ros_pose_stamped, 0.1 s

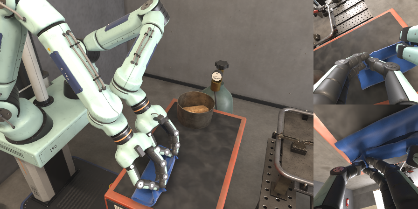R 635 -191 63, 56 2 -83, 31 92 23, 0, tips 0 -10 177, 15 10 180, -15 3 178. L 627 -61 74, 56 1 -83, -29 -93 -22, 0, tips 0 9 178, 15 1 176, -15 -10 179. Camera 827 -612 701, -34 73 -59, 91 42 0
right_pose: {position: {x: 0.6350, y: -0.1909, z: 0.0631}, orientation: {x: 0.187, y: 0.938, z: 0.066, w: 0.285}}
right_gripper: {position: 0.0000}
right_thumb: {thumb_x: 0.0000, thumb_y: -0.0103, thumb_z: 0.1771}
right_index: {index_x: 0.0152, index_y: 0.0098, index_z: 0.1796}
right_middle: {middle_x: -0.0152, middle_y: 0.0030, middle_z: 0.1782}
left_pose: {position: {x: 0.6268, y: -0.0608, z: 0.0744}, orientation: {x: -0.939, y: 0.175, z: -0.289, w: 0.062}}
left_gripper: {position: 0.0000}
left_thumb: {thumb_x: 0.0000, thumb_y: 0.0090, thumb_z: 0.1779}
left_index: {index_x: 0.0152, index_y: 0.0012, index_z: 0.1764}
left_middle: {middle_x: -0.0152, middle_y: -0.0102, middle_z: 0.1791}

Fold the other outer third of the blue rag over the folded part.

right_pose: {position: {x: 0.6314, y: -0.1942, z: 0.0693}, orientation: {x: 0.189, y: 0.927, z: 0.069, w: 0.317}}
right_gripper: {position: 0.0003}
right_thumb: {thumb_x: 0.0000, thumb_y: 0.0069, thumb_z: 0.1688}
right_index: {index_x: 0.0152, index_y: -0.0068, index_z: 0.1720}
right_middle: {middle_x: -0.0152, middle_y: -0.0089, middle_z: 0.1724}
left_pose: {position: {x: 0.6187, y: -0.0586, z: 0.0720}, orientation: {x: -0.933, y: 0.175, z: -0.308, w: 0.068}}
left_thumb: {thumb_x: 0.0000, thumb_y: -0.0091, thumb_z: 0.1694}
left_index: {index_x: 0.0152, index_y: 0.0084, index_z: 0.1727}
left_middle: {middle_x: -0.0152, middle_y: 0.0044, middle_z: 0.1724}
